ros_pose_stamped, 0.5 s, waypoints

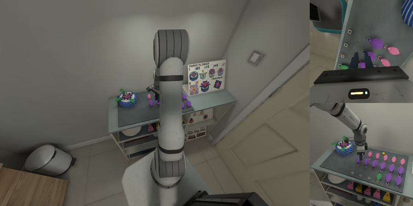R 485 -210 128, -1 4 -100, 98 19 0, 18. Camera -8 109 724, 58 -35 -73, -51 -86 0
pose: {position: {x: 0.4846, y: -0.2104, z: 0.1282}, orientation: {x: -0.638, y: -0.770, z: -0.013, w: 0.016}}
gripper: {position: 0.0178}

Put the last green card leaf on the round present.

pose: {position: {x: 0.3921, y: -0.3066, z: 0.0982}, orientation: {x: -0.269, y: -0.963, z: -0.008, w: 0.025}}
